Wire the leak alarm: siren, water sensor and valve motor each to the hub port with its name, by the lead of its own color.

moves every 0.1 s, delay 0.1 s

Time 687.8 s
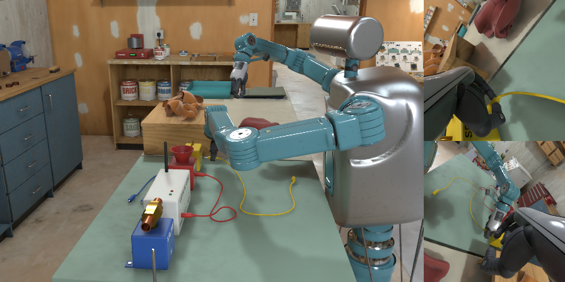C519 R525589637500600500460500409013t517527606i518566608m506543574e593563691 L501637601482598502491500400001t518465606i518443607m507455561e521593507

L499500500
L496500501500502499500
L494500501500503498500
L493500500
L494500500
L494500500
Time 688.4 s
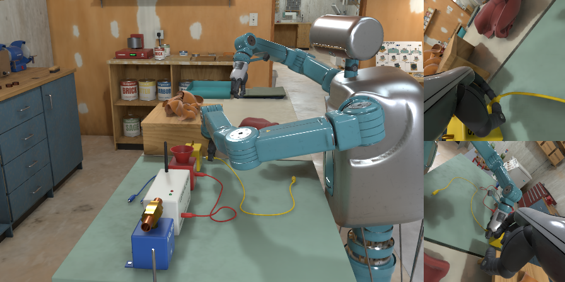C519 R525589637500600500460500409013t517527606i518566608m506543574e593563691 L498637601484599502488500401001t518465605i518443607m507455562e521593508

L494500500
L495500500
L495500500
Lt501490496i502511493
Lt501488495i503512492
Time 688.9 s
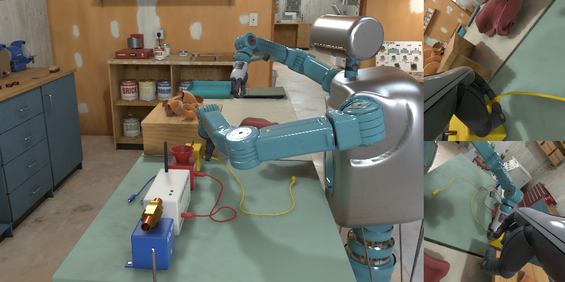C519 R525589637500600500460500409013t517527606i518566608m506543574e593563691 L496637602484599502488500401001t518465605i518443607m507455562e521593510

L498500500t501486494i503514491
Lt502484492i504516489
L498500499t502482491i504518487
L496500499
L494500500
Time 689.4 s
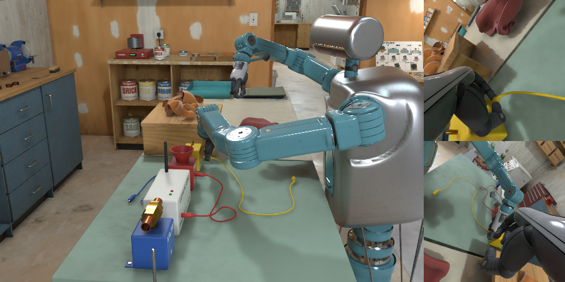C519 R525589637500600500460500409013t517527606i518566608m506543574e593563691 L496637602484599502488500401001t518464605i519443607m507455562e521593510

L492500500
L491499500
L490499499500499501500
L489500499
L489500499
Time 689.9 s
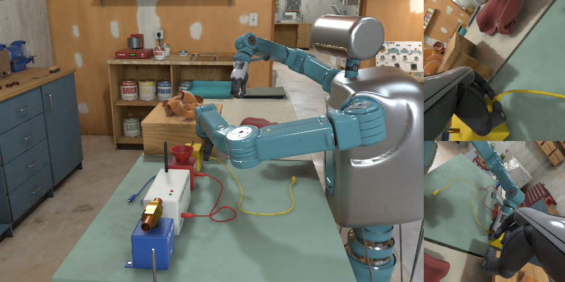C519 R525589637500600500460500409013t517527606i518566608m506543574e593563691 L495637602484599502488500401000t520464605i519443607m507455562e521593511

L491500499
hold
L491500499t500482489i503517488
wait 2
L495500499
L499500499
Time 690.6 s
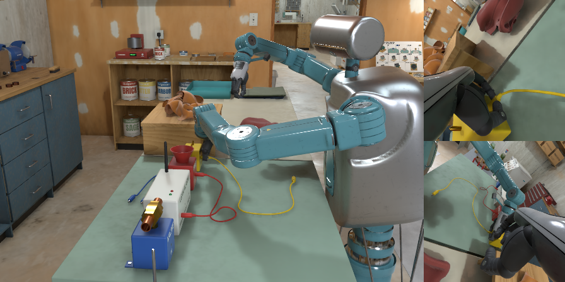C519 R526589637500600500460500409013t517527606i518566608m506543574e593563691 L494637602483599502487500401000t521464605i519443607m507455562e522593511

L502500499
L504500499
L504500500
Lt501484490i503516489
Lt502483489i503518488
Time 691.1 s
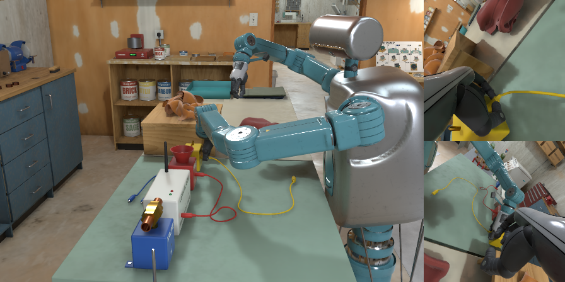C519 R525589637500600499460500409013t517527606i518566608m506543574e592563691 L494637602483598502489500401000t518464605i519443608m507455562e521593510

hold
Lt502486492i503514491
L502500500t501495498i501505498
L501500500t500501500i500499500
L500500500t500501500
Lt500502500i500498499
Lt500503501i500498499
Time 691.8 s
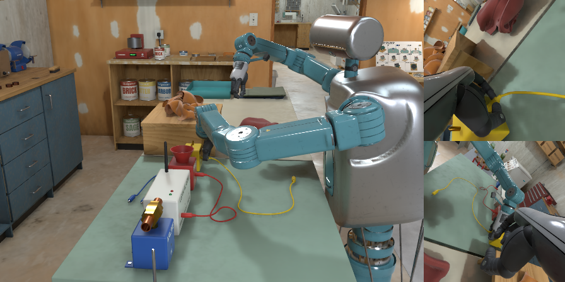C519 R525589637500600500460500409013t517527606i518566608m506543574e593563691 L494637602483599502488500401003t518465606i519441608m507455562e521593510

Lt500506500i499494499m500501502
Lt500508501i499493500m500501505
Lt500505500m500501506
Lt499502500m500500506
L504493499m500500506e498493497
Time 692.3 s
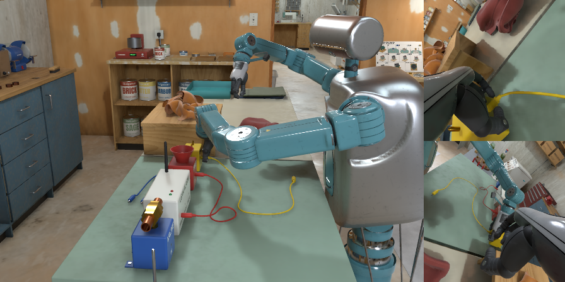C519 R525589637500600500460500409013t517527606i518566608m506543574e593563691 L494637602483599502488500401014t518473606i518433608m507456568e521593510

L510483497m500500505
L520479492500507501500m500501504
L533483487500519502500
L541490484500527502500
L545497483501530502500
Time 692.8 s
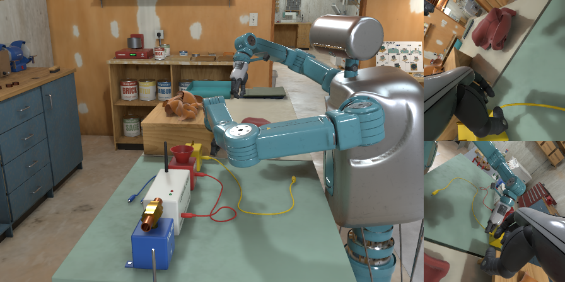C519 R525589637500600499460500409013t517527606i518566608m506543574e593563691 L505629598481598505471500404013t517473606i518433608m507457574e520590505

L547500482502531502500
L547501481502532502500e502505486
L546502481501532502500
L546501482502531502500
L546502482502531501500
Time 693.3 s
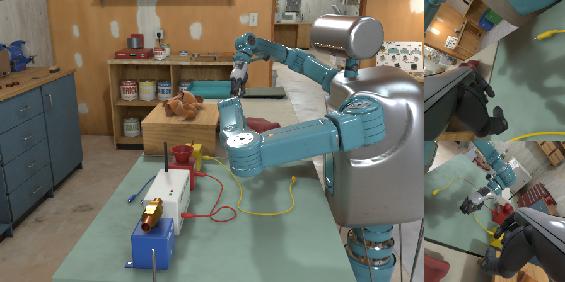C519 R525589637500600499460500409013t517527606i518566608m506543574e593563691 L530629589483597519425500434013t517473606i518433608m507457574e521593497

L546502483502532501500
L546502483503532501500
L546502482503531500500e501506504
L546504481503531500500e501506506
L544506481503531500500e502508509
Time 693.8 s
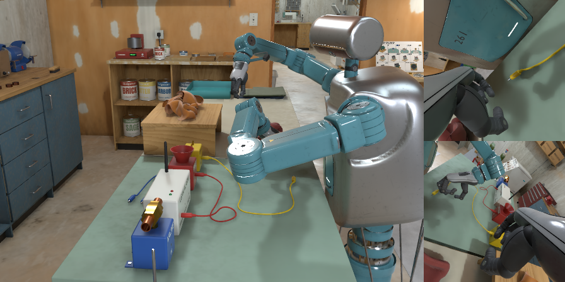C519 R525589637500600499460500409013t517527606i518566608m506543574e593563691 L554630580495595531401500485013t517473606i518433608m507457574e523597496

L535510484502525499500
L523514489501516499500
L512512494500508499500
L505505498
hold
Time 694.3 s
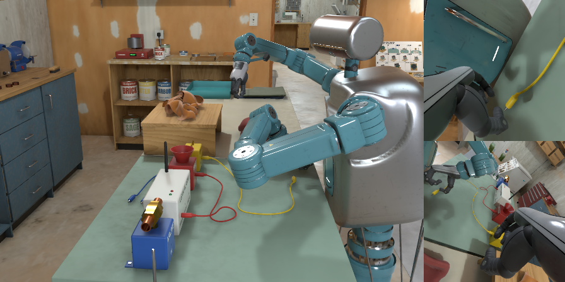C519 R525589637500600500460500409013t517527606i518566608m506543574e593563691 L568635574506594533402500518013t517473606i518433608m507457574e524602499

L500500500
hold
L499506497
L498515492
L498520491
L499518495
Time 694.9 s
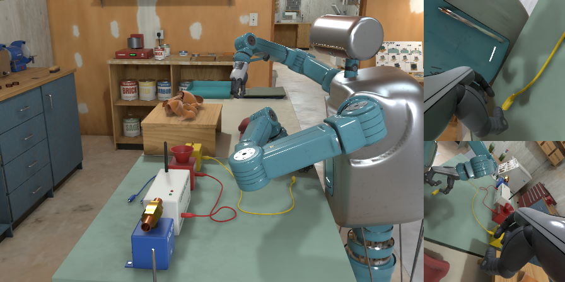C519 R525589637500600499460500409013t517527606i518566608m506543574e593563691 L568638572506594533402500517013t517473606i518433608m507457574e525604497

L500514499
L500510500
L500506499
hold
hold
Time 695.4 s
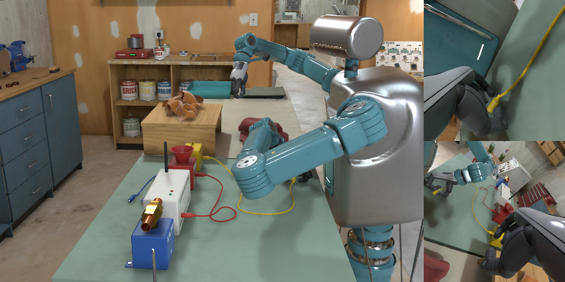C519 R525589637500600500460500409013t517527606i518566608m506543574e593563691 L568645571506594533402500517013t517473606i518433608m507457574e527607495

hold
Lt500495500i500505500
hold
hold
Lt501498500i501505500
hold
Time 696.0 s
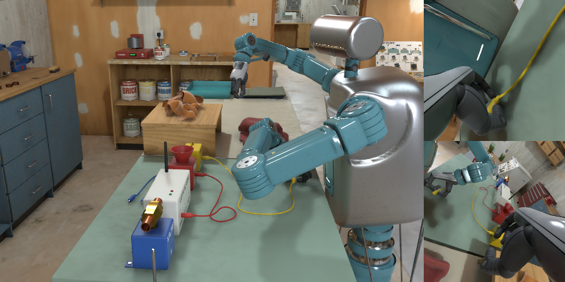C519 R525589637500600500460500409013t517527606i518566608m506543574e593563691 L568645571506594533402500517006t517469606i518438607m507457574e527607495

Lt500498500i500504500
Lt500497500i500504501
Li500504501
Lt501498498i501503498
Lt501490494i502510494m500500497
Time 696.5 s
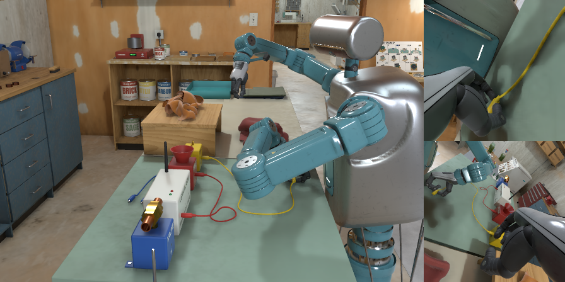C519 R525589637500600500460500409013t517527606i518566608m506543574e593563691 L568645571506594533402500517002t518467607i518443608m507457574e527607495

Lt502483489i504516488
Lt502484491i503514490m500500497
Lt501486493i503513493m500500497
L498493499500499500500t500491496i502509496m500500497
L496481497500497500500m500500497
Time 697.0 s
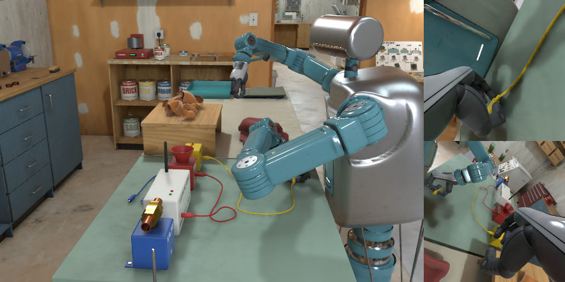C519 R525589637500600500460500409013t517527606i518566608m506543574e593563691 L568645571506594533401500517000t518465606i518443607m507457570e527607495

L486476489499490501500m500500497
L474479478498482500500i501509495m500500497e500481460
L465486469498476500500
L462493465498474500500m500500497
L461498465497474499500t501490495i502511494
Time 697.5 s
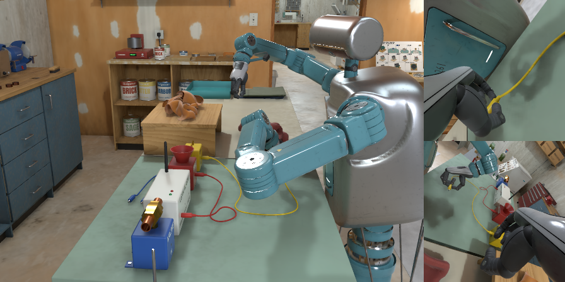C519 R525589637500600499460500409013t517527606i518566608m506543574e593563691 L556635560496595531401500488000t518465606i518443608m507457566e527600480

L460500466497474499500t502488494i503513492m500499498
L459500466497474499500t502486492i503514490
L459499465497473499500t502484491i504516489m500499499
L460498465498474499500t501485492i503515490m500499499
L461498465498474499500t501489495i502511493m500499498
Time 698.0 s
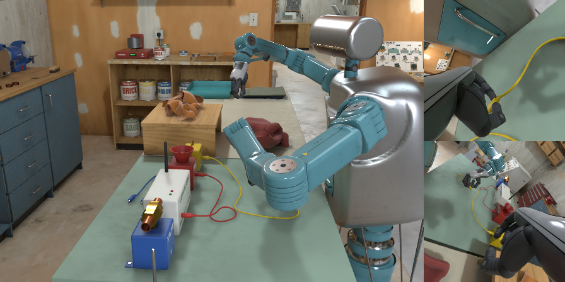C519 R525589637500600499460500409013t517527606i518566608m506543574e593563691 L534635541485596522418500443001t518465606i519444608m507456563e540594455

L460498466498474498500t501492497i502509495
L460498467498474498500e518485481
L460499467498474498500m500500501e515486485
L459500467498474498500e513492489
L458502468499474498500
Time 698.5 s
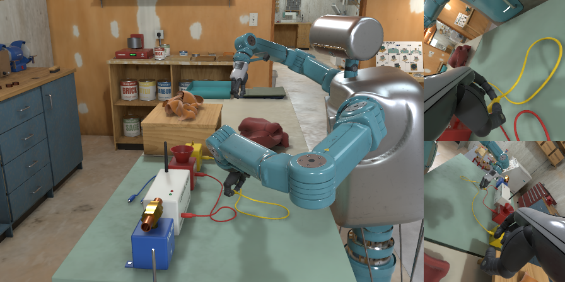C519 R525589637500600499460500409013t517527606i518566608m506543574e593563691 L513634523481598510454500411001t518465606i519444608m507455562e551587443

L457503470499474498500
L462505477499478499500t501491496i501510494
L470508487499485499500t501489494i502512492
L481507496499492500500t501487493i502513491
Lt501489494i502511492
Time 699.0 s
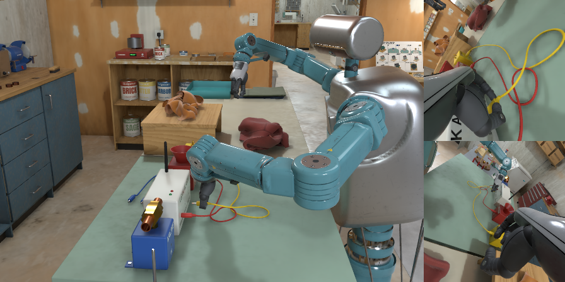C519 R525589637500600500460500409013t517527606i518566608m506543574e593563691 L493637511483598502490500401001t518465606i518444608m507455563e552587442

L499500500t501492496i502509494
hold
Li496508495
Lt502492497
hold
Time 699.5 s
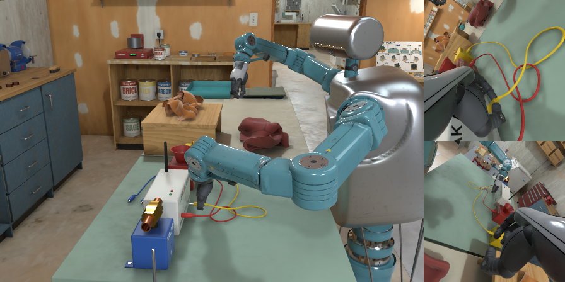C519 R525589637500600500460500409013t517527606i518566608m506543574e593563691 L493637511482598501491500400001t518465606i519444607m507455563e551588443

hold
L497500500500500502500
L495500500501500503500
L494500500
L494500500
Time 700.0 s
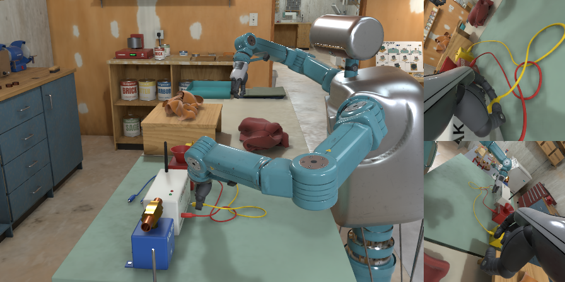C519 R525589637500600500460500409013t517527606i518566608m506543574e593563691 L491637511479598502491500400001t518466606i520444607m507455563e551588443

L495500501
L495500501
L495500501
L495500501
Lt501491496i501510494
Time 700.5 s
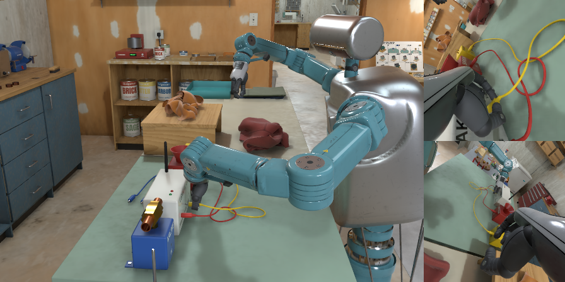C519 R525589637500600500460500409013t517527606i518566608m506543574e593563691 L489637511480598502490500400001t518466606i520444607m507455563e550588444

Lt501489495i501511493
Lt501487493i502513491
Lt502485492i503515490
Lt502482490i502517488
L496499499i504518487
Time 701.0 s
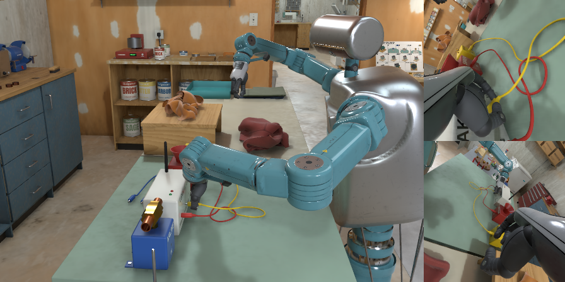C519 R525589637500600500460500409013t517527606i518566608m506543574e593563691 L488637511479598502490500400001t518465606i519444608m507455563e549589444

L493499499
L492499499500500501500t502482490
L490499499
L489498499500500501500
L489498499
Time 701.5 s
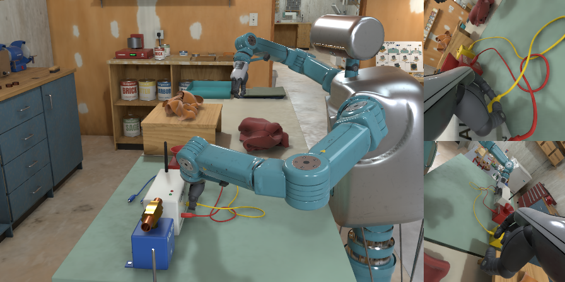C519 R525589637500600500460500409013t517527606i518566608m506543574e593563691 L486637511479598502490500401000t519465605i519443608m507455563e548589445

L490499499
L489499499t500482489i504518488
hold
hold
hold
L495498499
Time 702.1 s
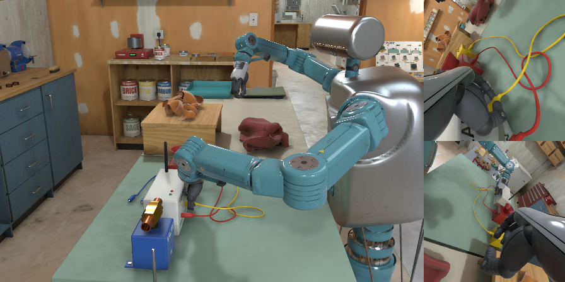C519 R526589637500600500460500409013t517527606i518566608m506543574e593563691 L485637511480598502489500401000t521464605i519443608m507455563e547590447

L499498499
L501499499
L503499499
hold
L502499500
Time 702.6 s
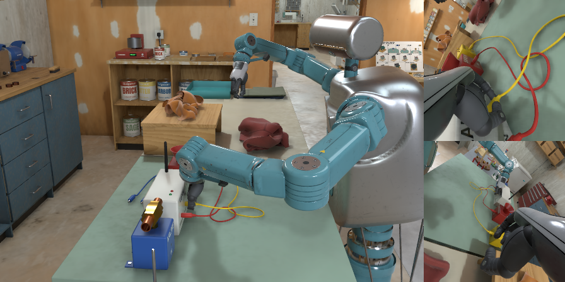C519 R525589637500600499460500409013t517527606i518566608m506543574e593563691 L486637511479598502490500401000t519464606i518443608m507455563e548589445

hold
hold
L500500500t501490495i502510494
L499500500t501500500i500501500
Lt500501500i500499500
Lt500502500i500499500
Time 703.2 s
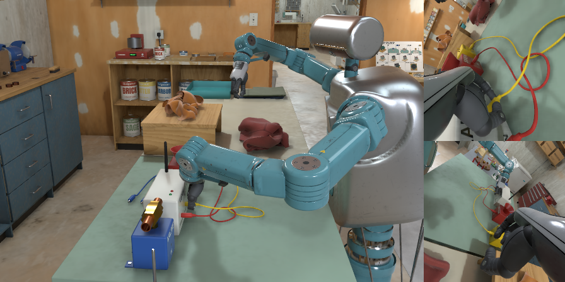C519 R525589637500600500460500409013t517527606i518566608m506543574e593563691 L486637511479598502490500401002t519465606i518442609m507455563e548589445

Lt500502499i500498499
Lt500503500i500498499
L500500500t499508500i499491499m500501504
Lt498506501m500502507
Li499495500m500502507
Lt499500500m499501507
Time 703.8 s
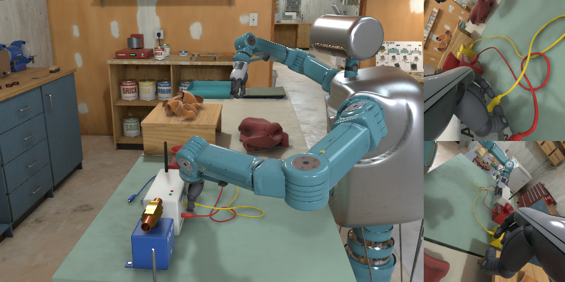C519 R525589637500600500460500409013t517527606i518566608m506543574e593563691 L486637511479598502490500401012t518472606i517434608m507456566e548589445

L505493500
L512482499m500499504
L510469500500496499500e505486493
L500460503500489497500e499485498
L488455506500484496500e490486506
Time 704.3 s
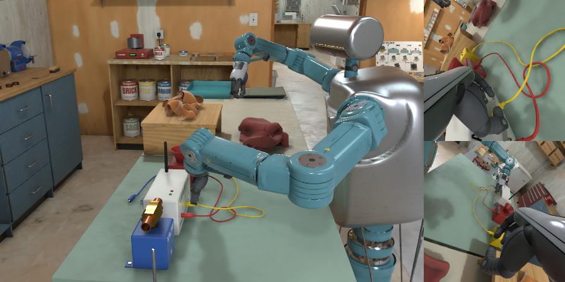C519 R525589637500600500460500409013t517527606i518566608m506543574e593563691 L489629511479598502492500400013t517473606i517433608m506456574e550586443

L478455506500482495500
L473457507501481495500
L471459508501481496500
L469461509501482496500
L466465510501482496500
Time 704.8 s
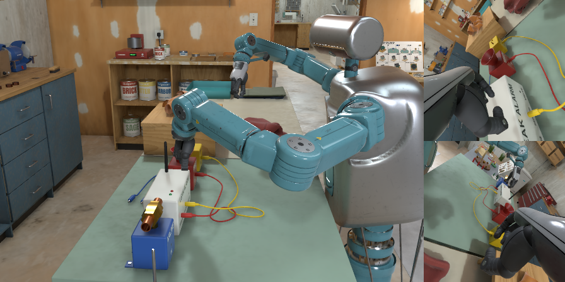C519 R525589637500600500460500409013t517527606i518566608m506543574e593563691 L478606514488599497524500403013t517473606i517433608m507456574e541579450

L461481512501482497500
L457503512501482497500
L458523511502483497500e483501526
L464536509502486498500
L468542509501491500500
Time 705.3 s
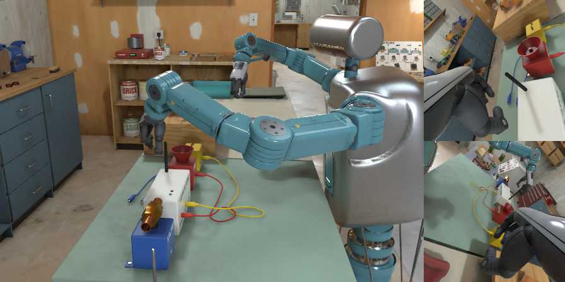C519 R525589637500600500460500409013t517527606i518566608m506543574e593563691 L458601520497600498554500416013t517473606i517433608m507456574e529575465

L469545510
L470544513
L472544516
L480538518499500501500
L490529518
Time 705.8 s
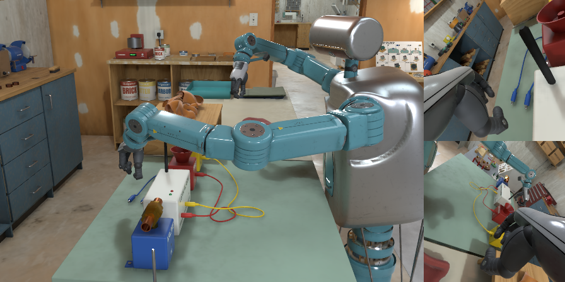C519 R525589637500600500460500409013t517527606i518566608m506543574e592563691 L442623526498600499561500421013t517473606i517433608m507456574e522582482

L496518512
L498508505
hold
hold
L502502500
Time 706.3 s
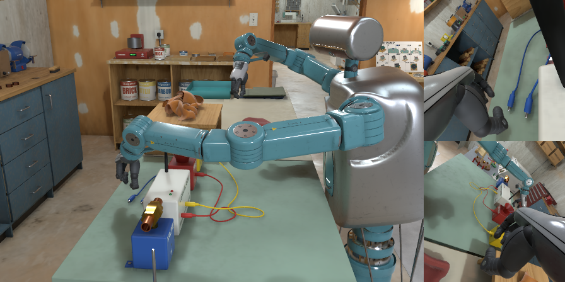C519 R525589637500600500460500409013t517527606i518566608m506543574e592563691 L439631531497600498561500421013t517473606i517433608m507456574e521585490

L509509502
L517516504
L521520504
L521521505e509510477
L514520504
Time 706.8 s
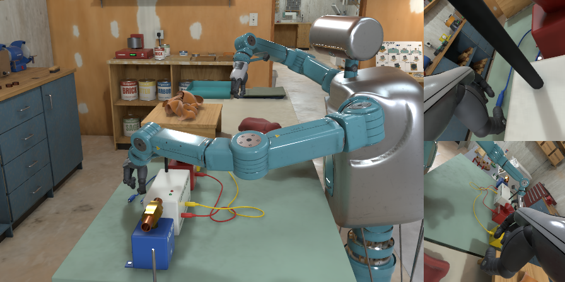C519 R525589637500600499460500409013t517527606i518566608m506543574e592563691 L445637533497600497561500421013t517473606i517433608m507456574e523590482

L506518502
L501513500
L499508500
L499504500
hold
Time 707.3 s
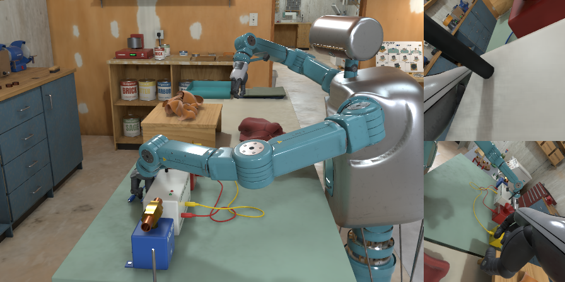C519 R525589637500600499460500409013t517527606i518566608m506543574e592563691 L449645534497600498561500421013t517473606i517433608m507456574e525593479

hold
hold
Lt500497501i500504500
Lt501495501i501505500
Li501505500
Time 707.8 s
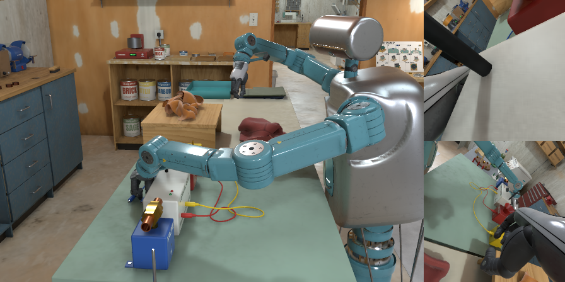C519 R525589637500600500460500409013t517527606i518566608m506543574e592563691 L449645534497600498561500421011t517471606i517435608m507456574e525593480

Lt500497500i501505500
Li501505500
Li501505500
Lt500498498i500504498m500500499
Lt501490494i501510493m500500497
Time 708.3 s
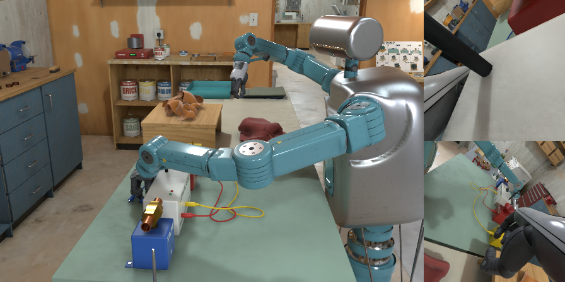C519 R525589637500600500460500409013t517527606i518566608m506543574e592563691 L449645534497600498561500421005t517468607i519441609m507456574e525593480

Lt503483490i503515489
Lt502483490i503514490m500500497
Lt503481490i504517490m500500497
Lt502482490m500500497
Lm500500497
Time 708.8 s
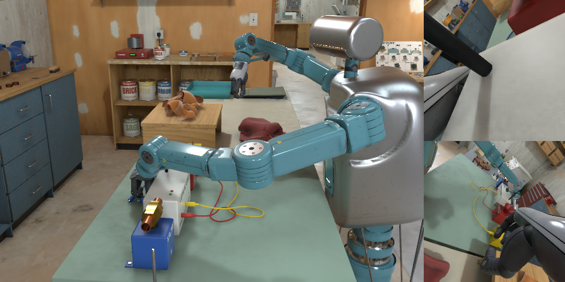C519 R525589637500600500460500409013t517527606i518566608m506543574e592563691 L449645534497600498561500421001t518465605i519443607m507456570e525593480

Lt502482489m500500497
hold
L500500498m500500497
L499497492
L496494485500498500500m500500497
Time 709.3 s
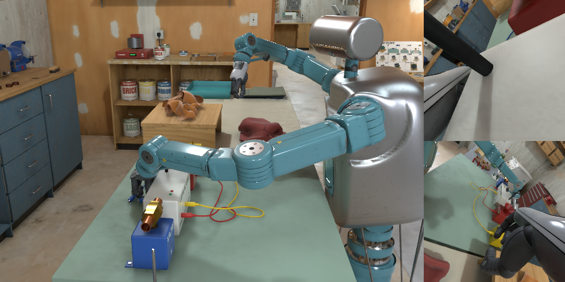C519 R525589637500600499460500409013t517527606i518566608m506543574e592563691 L449645533497600498561500421000t518465606i519443607m507456565e525593479

L491492479500494501500
L488494476499491501500
L484497475498490502500
L481499475498489502500
L481502476499489501500
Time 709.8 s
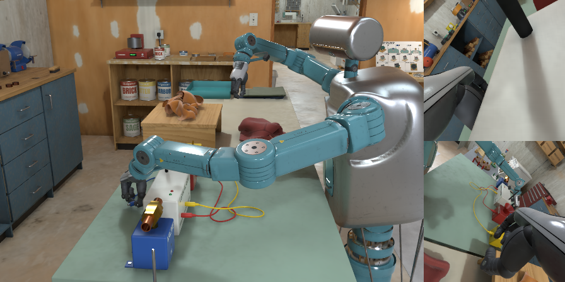C519 R525589637500600500460500409013t517527606i518566608m506543574e592563691 L443642521496600496571500430000t518465606i519443608m507456563e526592476

L483505477499489501500
L487508482498491502500
L491507488499494502500
L496505494
hold
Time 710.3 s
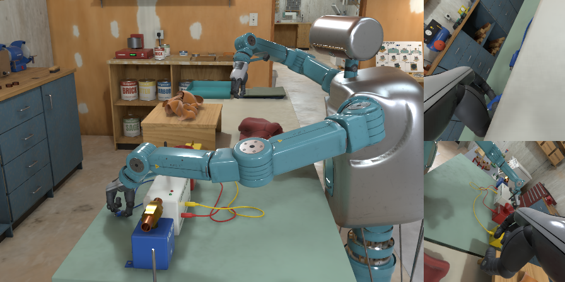C519 R525589637500600500460500409013t517527606i518566608m506543574e592563691 L435645512495600494581501441000t518465606i519443607m507456563e525592479

R500500500 L500501499499500500500
hold
Lt502487493i503513492m500499500
Lt501496498i501504498m500499500
Lt500501500i500499500m500501500
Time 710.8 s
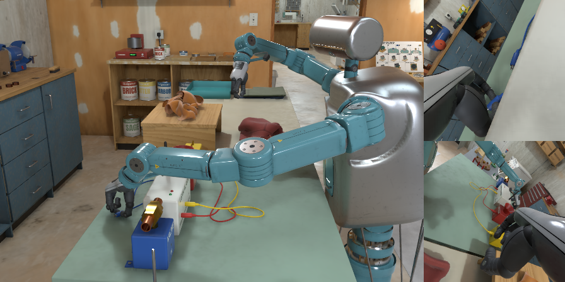C519 R525589637500600500460500409013t517527606i518566608m506543574e593563691 L435645511494600493581500442000t518465606i519443607m507456563e525592479

Lt500501500m500501500
Lt500502500i500498500
Lt500503501i500498500
L500501500t499507500i499493500m500500502
Lt499509501i499491500m500500506
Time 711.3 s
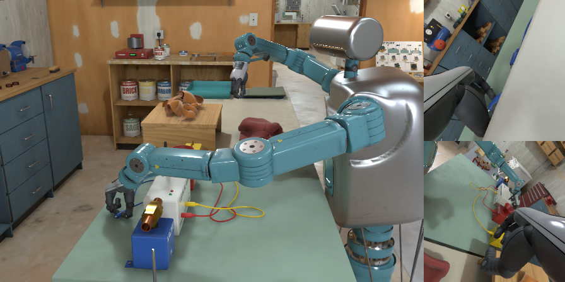C519 R525589637500600500460500409013t517527606i518566608m506543574e593563691 L436645511495600493581500442005t518468606i518440608m507456563e525592479

Lt499504500i499494500m500499507
Lm500500506
Lm499500505
Lt500499500m499501504
L500500501500498500500
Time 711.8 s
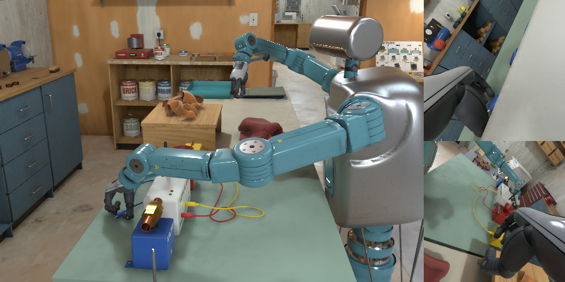C519 R525589637500600500460500409013t517527606i518566608m506543574e593563691 L435645511494600493581500442013t517473606i517433608m506456572e525592479

L502500505499492500500
L503500507499488501500e502495494
L503500505499492501500e501496495
L501500502
hold
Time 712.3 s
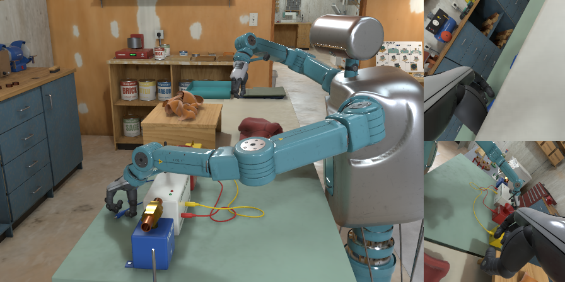C519 R525589637500600500460500409013t517527606i518566608m506543574e593563691 L437645513495599491588500452013t517473606i517433608m506457574e525590477

hold
Lt500497500i500503500
Lt500495500i500505500
hold
Li500505500
Li500505500m500499501
